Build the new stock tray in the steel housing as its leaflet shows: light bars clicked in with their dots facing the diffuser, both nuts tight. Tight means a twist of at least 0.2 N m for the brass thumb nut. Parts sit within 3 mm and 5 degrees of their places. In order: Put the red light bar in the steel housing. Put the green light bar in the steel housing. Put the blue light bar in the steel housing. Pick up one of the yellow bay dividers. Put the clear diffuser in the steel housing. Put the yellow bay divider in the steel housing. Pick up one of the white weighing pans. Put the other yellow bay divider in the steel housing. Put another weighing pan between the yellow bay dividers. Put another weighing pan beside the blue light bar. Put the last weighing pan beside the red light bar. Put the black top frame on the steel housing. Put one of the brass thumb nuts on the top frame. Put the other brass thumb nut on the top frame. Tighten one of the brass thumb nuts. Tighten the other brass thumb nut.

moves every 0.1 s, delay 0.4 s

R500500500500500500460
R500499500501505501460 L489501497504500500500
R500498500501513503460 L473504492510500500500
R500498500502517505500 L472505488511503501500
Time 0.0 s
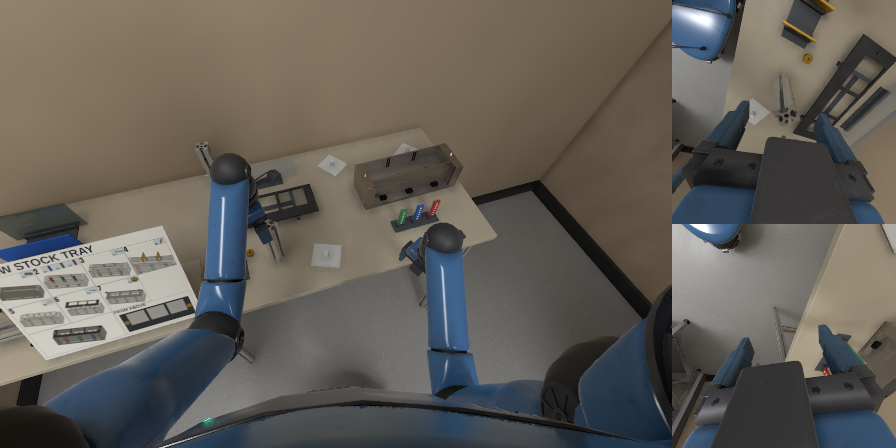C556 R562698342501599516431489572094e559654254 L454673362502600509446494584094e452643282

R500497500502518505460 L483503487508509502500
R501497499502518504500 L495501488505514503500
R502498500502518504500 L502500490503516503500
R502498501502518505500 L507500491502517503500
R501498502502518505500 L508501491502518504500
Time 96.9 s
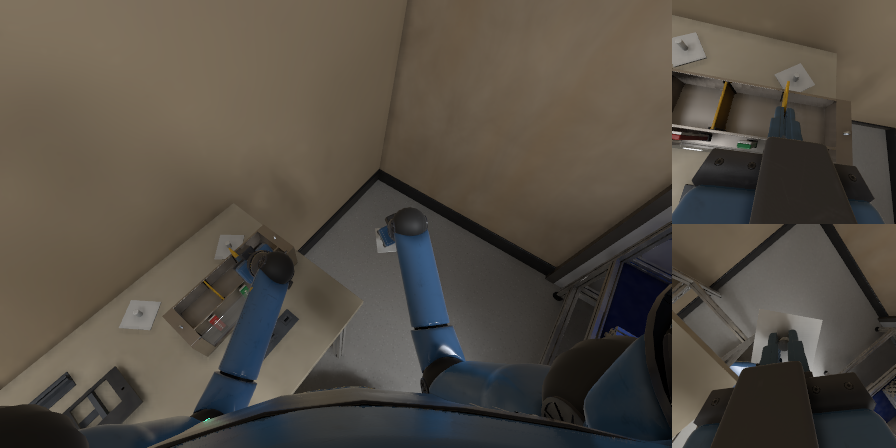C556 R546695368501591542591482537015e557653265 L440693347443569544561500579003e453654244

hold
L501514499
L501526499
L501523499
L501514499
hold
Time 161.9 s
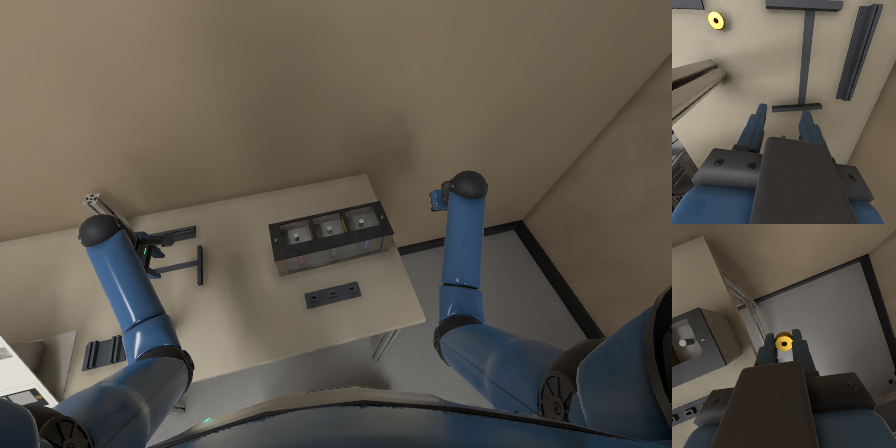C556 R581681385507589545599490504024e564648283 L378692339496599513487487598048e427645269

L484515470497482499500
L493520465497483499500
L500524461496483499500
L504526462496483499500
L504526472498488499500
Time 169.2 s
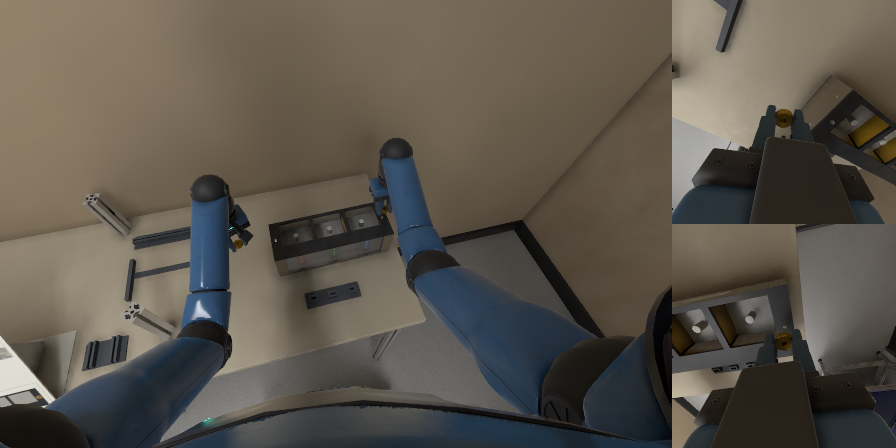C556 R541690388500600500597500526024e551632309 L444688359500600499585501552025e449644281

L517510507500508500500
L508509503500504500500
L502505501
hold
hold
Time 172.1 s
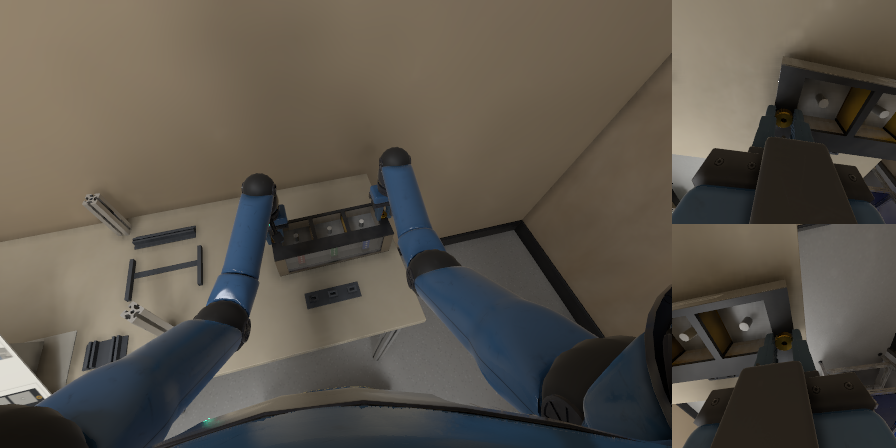C556 R542698388500600500597500526024e552632309 L460698366500600500597500526025e455640286

R501499499500550500500 L500501499500553500500
R501499499500550500500 L500501499500553501500
R501499499500550500500 L500501499500554501500
R501499499500550500500 L500501499500554500500
R501499499500551500500 L500501499500553500500
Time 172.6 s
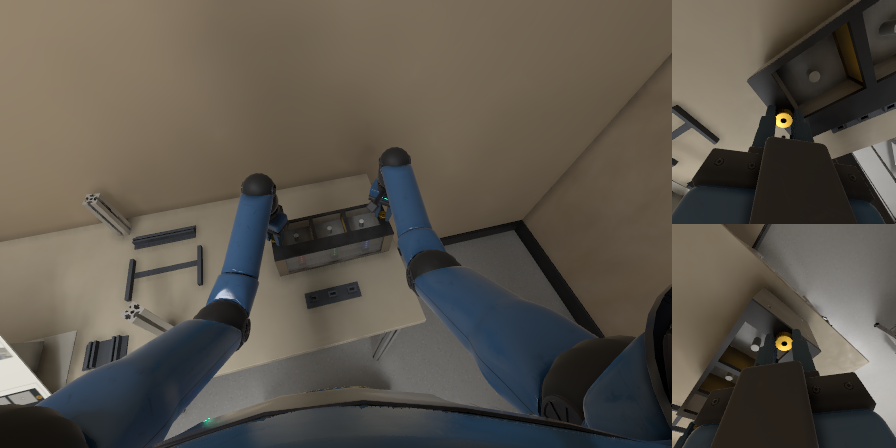C556 R542698388500600500575500434024e551632309 L460698366500600500571500429025e455640286

R501499499500551500500 L500501499501553501500
R501499499500550500500 L500501499501554500500
R501499499500550500500 L500501499500554500500
R501499499500550500500 L500501499500554501500
R501499499500550500500 L500501499501553501500
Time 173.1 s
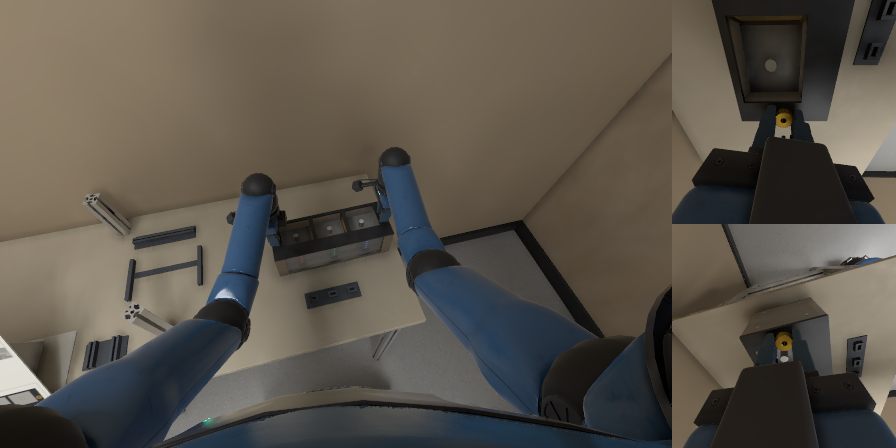C556 R542698388500600500498500400024e551632309 L460698366500600500486500401025e455640286

R501499499500550500500 L500501499500553500500
R501499498500546500500 L500501499500550500500
R501499498500529500500 L500501499500531500500
hold
L500501499500502500500
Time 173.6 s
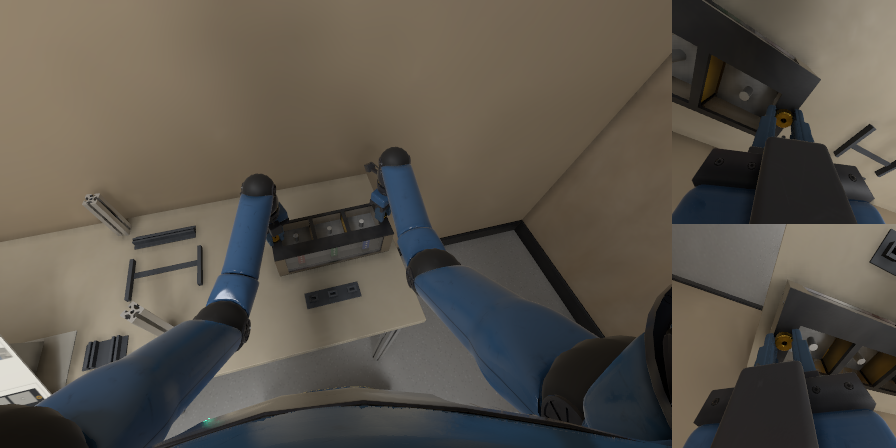C556 R542698388500600500418500443024e551632309 L460698366500600500408500460025e455640286

hold
R501499498500501500512 L500501499500500500511
hold
hold
hold
hold
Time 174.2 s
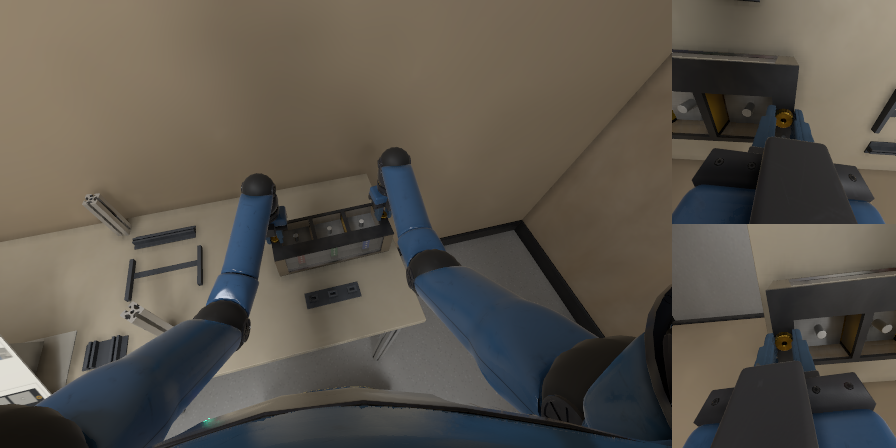C556 R542698388500600501406500466024e551632309 L460698366500600500401500487025e455640286

hold
R500500500500496500500 L500499500500497500500
R499500500500478500500 L500499500500479500500
R499500501500459500500 L500500500500459500500
R500500500500451500500 L500500500500451500500
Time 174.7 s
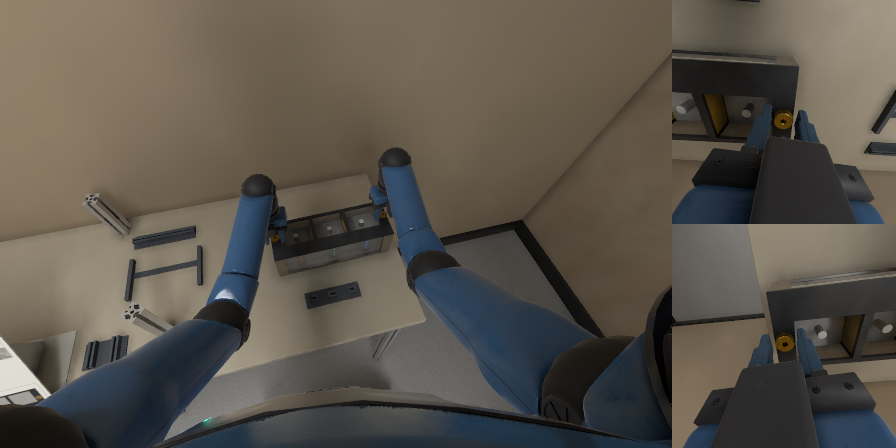C556 R542698388500600500406500467036e551633309 L460698366500600500401500486036e455640286

R500499500500450500500 L500500500500450500500
R500499499500450500500 L500499500500450500500
R500500499500450500500 L500499499500450500500
R500500500500450499500 L500500500500449499500
R500499500500450499500 L500500500500449499500
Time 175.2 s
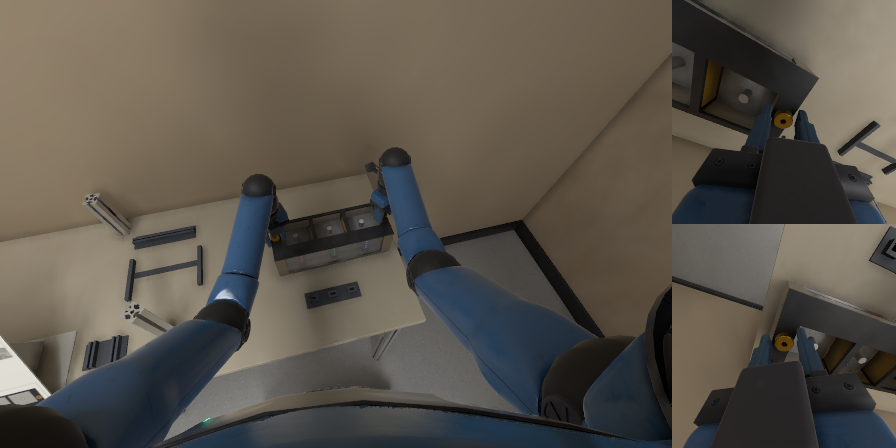C556 R542698388500600500451500413036e552632309 L460698366500600500434500425036e455640286

R500499500500450500500 L500500500500450500500
R500500500500450500500 L500500499500450500500
R500500500500450500500 L500500499500450500500
R500500499499450500500 L500499500499449499500
R500500500500450500500 L500499500500450499500
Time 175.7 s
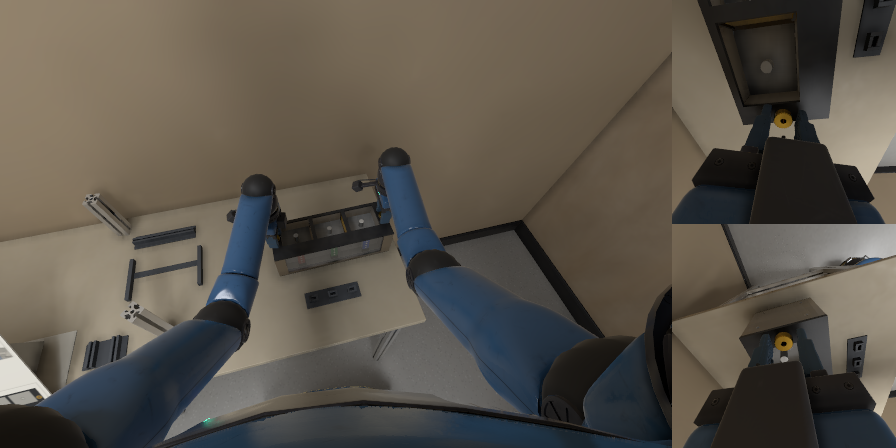C556 R542698388500600500545500411036e551632309 L460698366500600501526501403036e455640286

R500500500500450500500 L500500500500450500500
R500499499500450500500 L500500500500450500500
R500499500500450500500 L500499500500450500500
R500500500500450500500 L500499499500449499500
R500500500500450500500 L500500499500449499500
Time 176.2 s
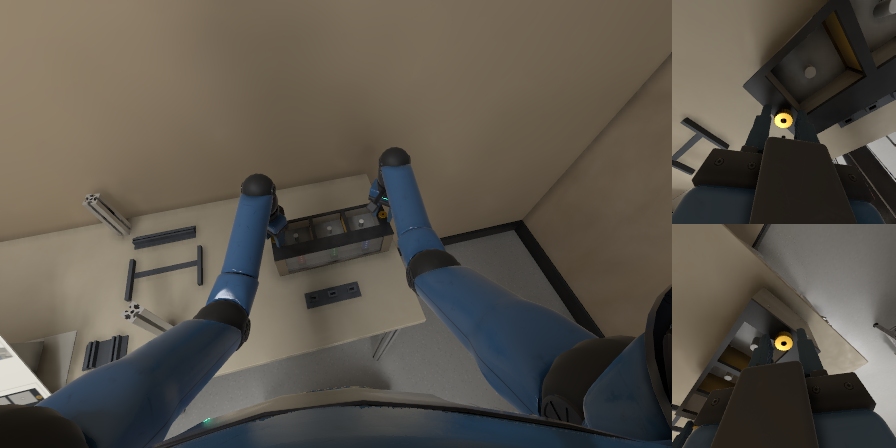C556 R542698388500600500599500487036e551632309 L460698366500600500594500467036e455640286

R500499500500450500500 L500500500500450500500
R500499500500450499500 L500500500500450500500
R500500500500450499500 L500500500500450499500
R500500499500450500500 L500500500500450499500
R500499499500450500500 L500499500500449500500
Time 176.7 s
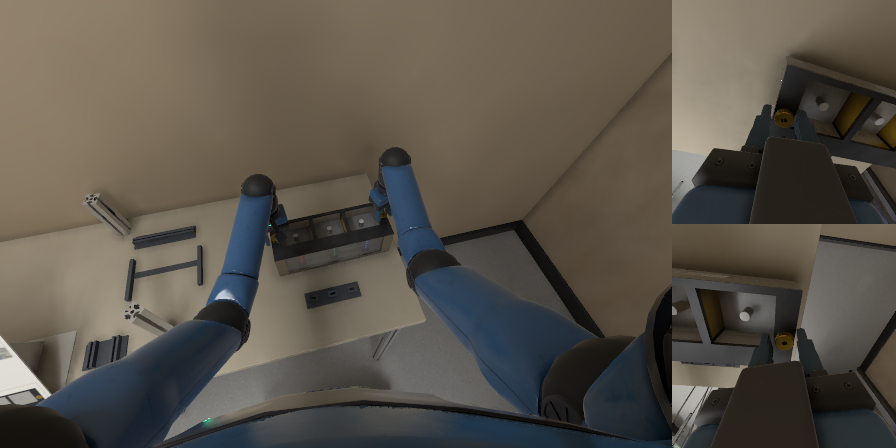C556 R542698388500600500567500574036e551632309 L460698366500600500580500560036e455640286

R500500500500450500500 L500499499500449500500
R500500500500450500500 L500499499500450499500
R500499500500449500500 L500500500500450499500
R500499500500449500500 L500500500500450500500
R500500500500450500500 L500500500500450500500
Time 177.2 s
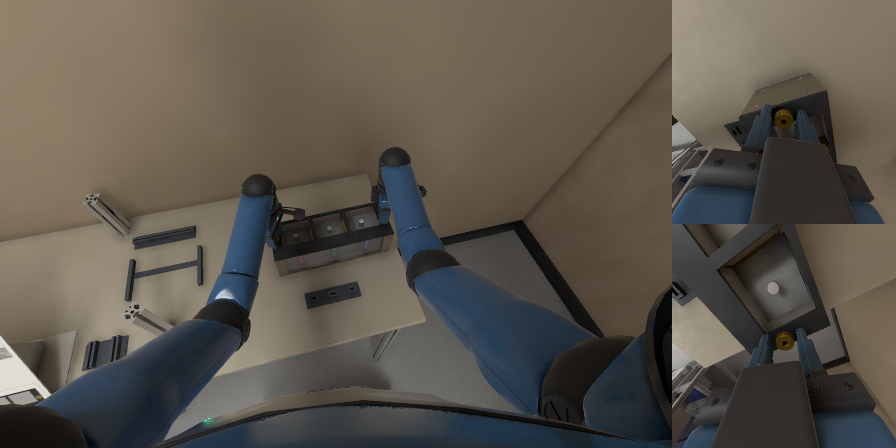C556 R542698388500600500477500597036e551632309 L460698366500600500495500600036e455640286

R500500499500450500500 L500500500500449500500
R500500499500454500500 L500500500500453500500
R500500500500472500500 L501499500500472500500
L500499499500491500500
R500499500500499500500
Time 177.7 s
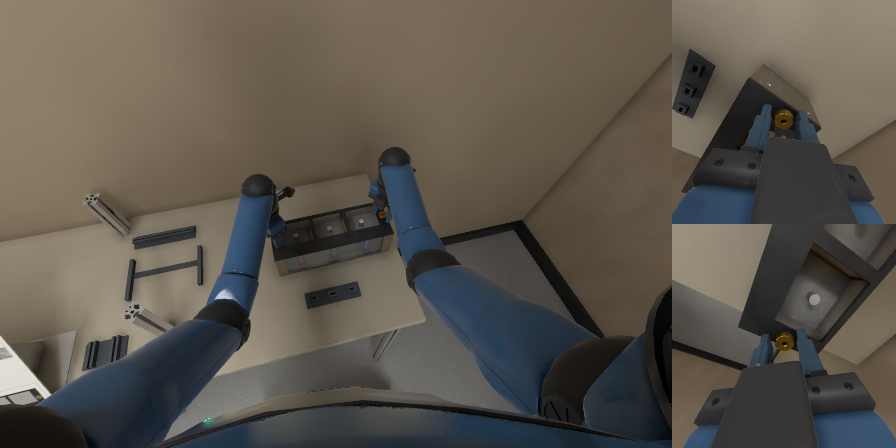C556 R542698388500600500406500534036e551632309 L460699366500600500414500551036e455640286

L500500500
R500499500500500500464 L500500500500500500464
hold
hold
R500500499
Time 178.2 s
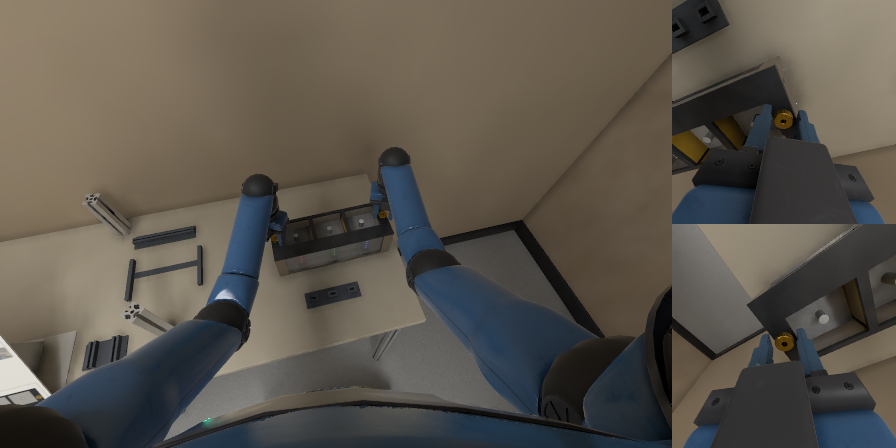C556 R542698388500600500401500510036e551632309 L460698366500600500404500528036e455640286

hold
hold
R500500499500504500500 L500499500500504500500
R500500499500522500500 L500500500500522500500
R500500499500541500500 L500500500500541500500
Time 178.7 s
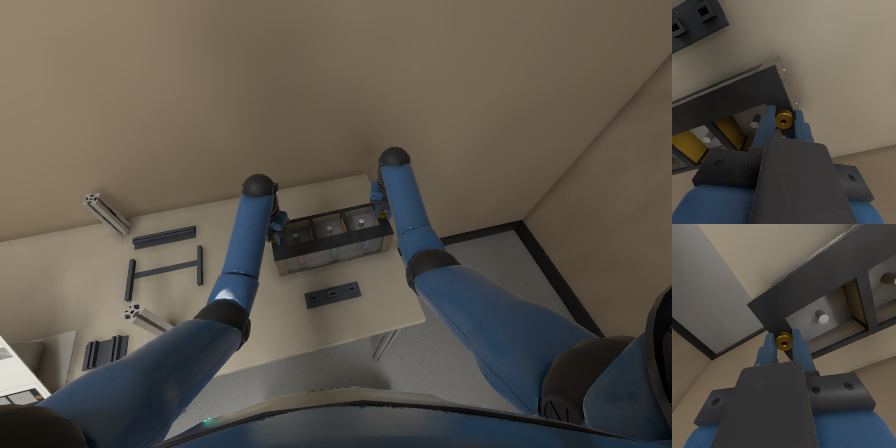C556 R542698388500600500401500510024e551632309 L460698366500600500404500528025e455640286

R500500499500548500500 L500500500500549500500
R500500499500550500500 L500500500500550500500
R500500499500551500500 L500500500500550500500
R500500499500550500500 L500500500500550500500
R500500499500550500500 L500500499500550500500
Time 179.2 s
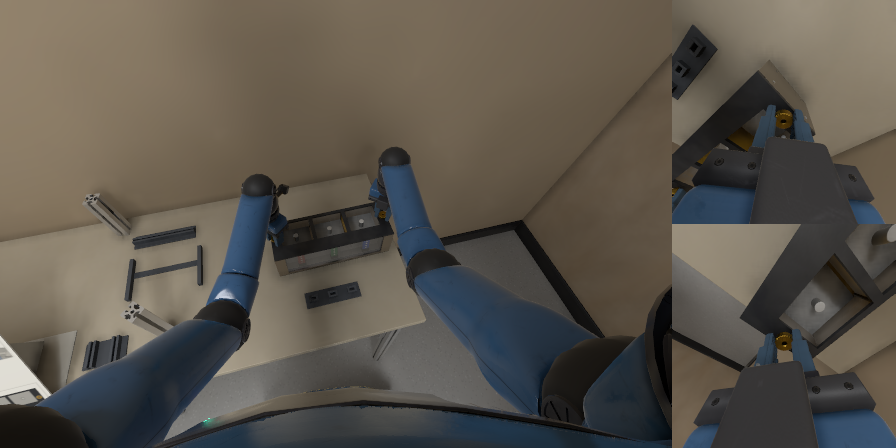C556 R542698388500600500418500558024e551632309 L460698366500600500431500573025e455640286

R500500499500551500500 L500499499501550500500
R500500499500551500500 L500500499501551501500
R500500499500550500500 L500500499500551501500
R500500499500550500500 L500500499500550500500
R500500499500550500500 L500500499500550500500
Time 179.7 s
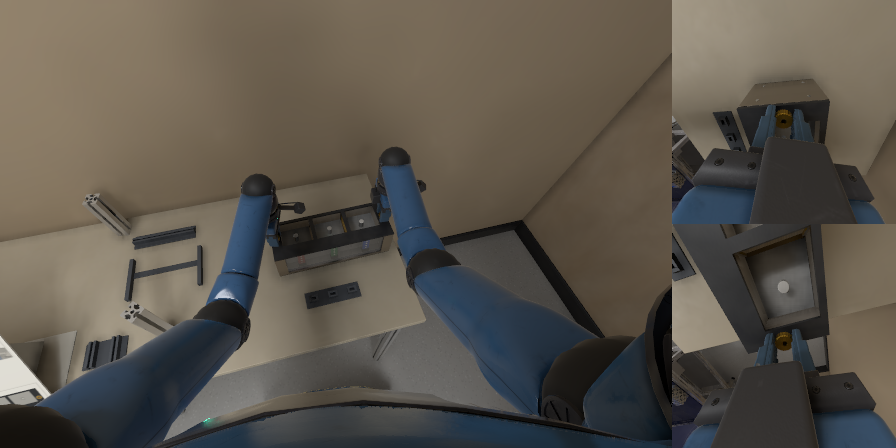C556 R542698388500600500502500600024e551632309 L460698366501600500521500598025e454640286

R500500499500550500500 L500500499500551501500
R500500499500551500500 L500500499500551500500
R500500499500551500500 L500500499500550500500
R500500499500550500500 L500500499500550501500
R500500499500550500500 L500500499500551501500
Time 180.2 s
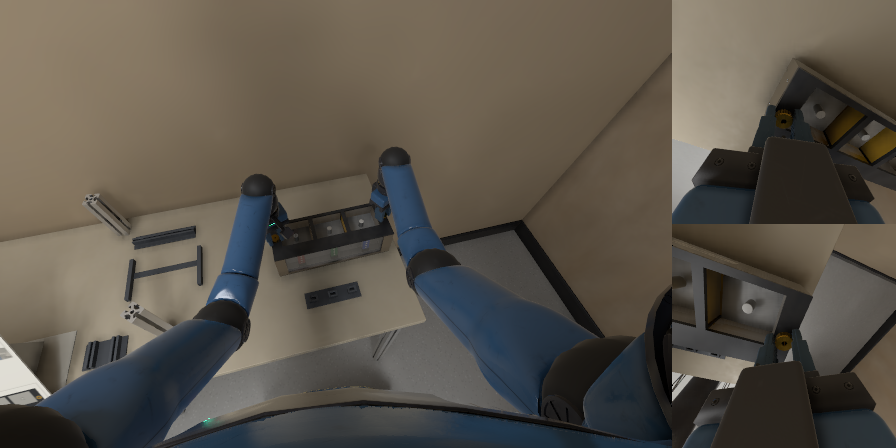C556 R542698388500600500584500554024e551632309 L460699366500600500593500537025e455640286

R500500499500550500500 L500500499500551500500
R500500499500550500500 L500500499500550500500
R500500499500550500500 L500500499501550501500
R500500499500550500500 L500500499501551501500
R500500499500550500500 L500499499500551500500
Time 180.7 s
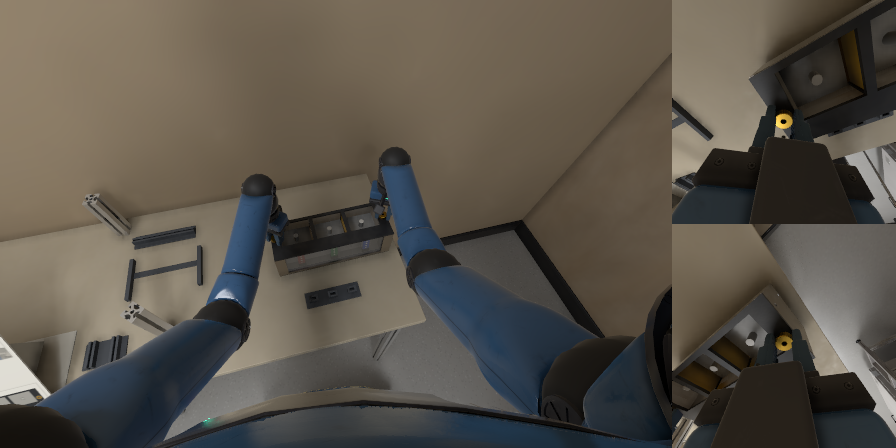C556 R542698388500600500588500452024e551632309 L460699366501600500576500435025e454640286

R500500499500551500500 L500499499500550500500
R500500499500551500500 L499499499500550501500
R500500499500550500500 L499499499500551501500
R500500499500550500500 L500499499501550500500
R500500499500550500500 L500499500501550500500
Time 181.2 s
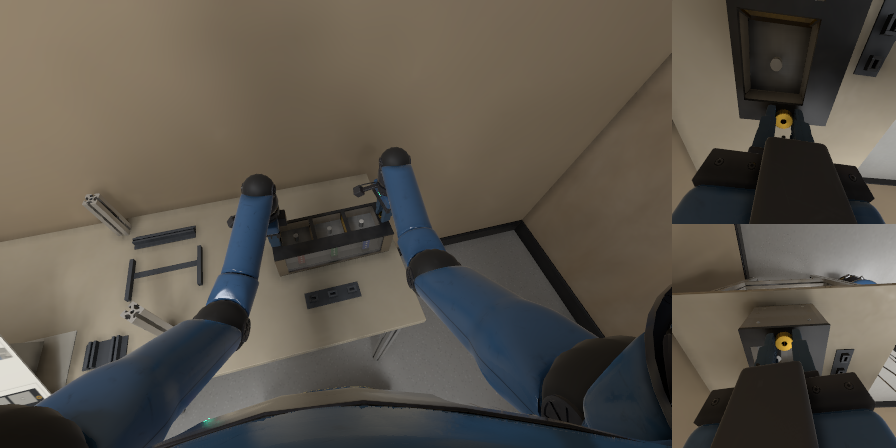C556 R542698388500600500510500400024e551632309 L460699366501600500490500401025e455640286

R500500499500550500500 L500499500500551500500
R500500499500550500500 L500499500500551500500
R500500499500547500500 L500499500501547500500
R500500499500529500500 L500499500501529500500
hold
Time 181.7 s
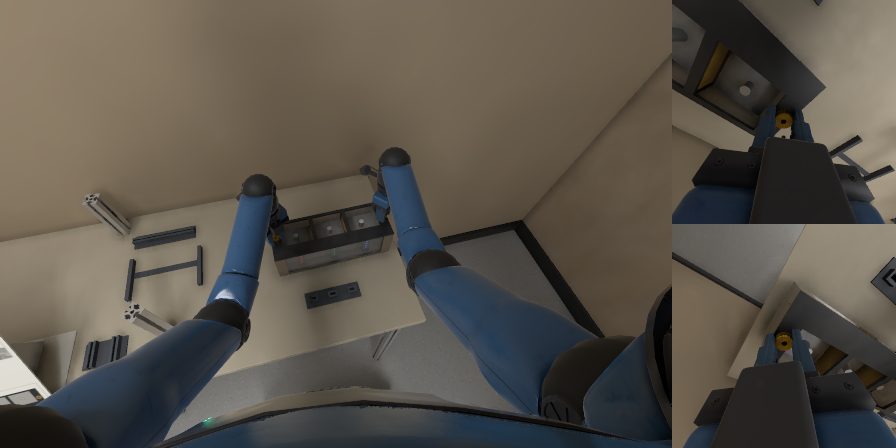C556 R542698388500600500430500429024e551632309 L460699366501600500417500445025e455640286

R500500499500501500500
hold
hold
hold
hold
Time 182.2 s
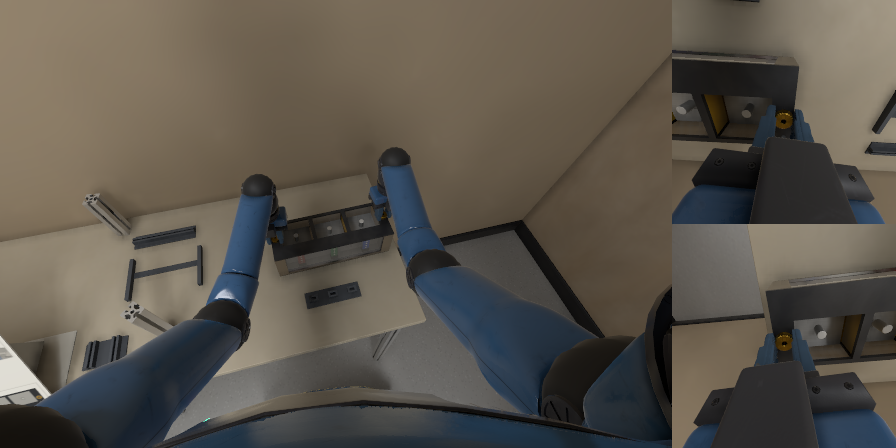C556 R542698388500600500406500466024e551632309 L460699366500600500401500487025e455640286

hold
hold
R500500499500500500512 L500499500500500500511
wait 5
R500499501500488500500 L500500500500488500500
R500499501500467500500 L500500500500468500500
R500500500500454500500 L500500500500454500500
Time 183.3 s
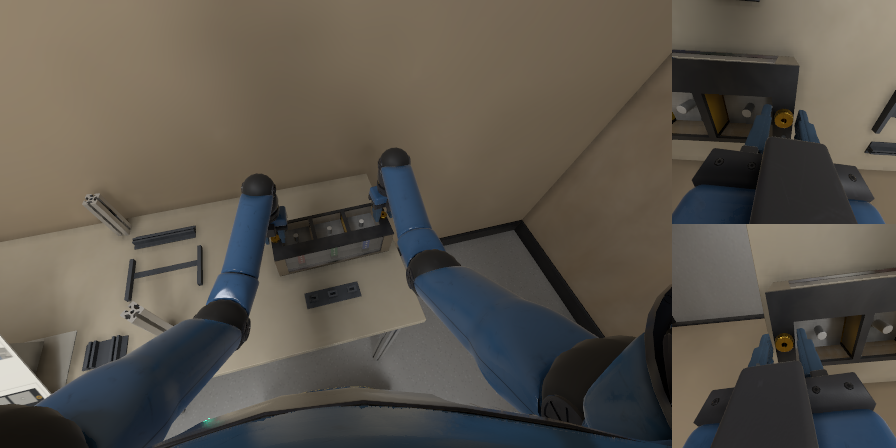C556 R542698388500600500406500467036e551632309 L460698366500600500401500487036e455640287

R500500499500451500500 L500500499500450500500
R500500499500450500500 L500499499500450500500
R500499500500450500500 L501499500500450500500
R500499500500450500500 L501500500500449500500
R500500500500450500500 L500500500500449500500
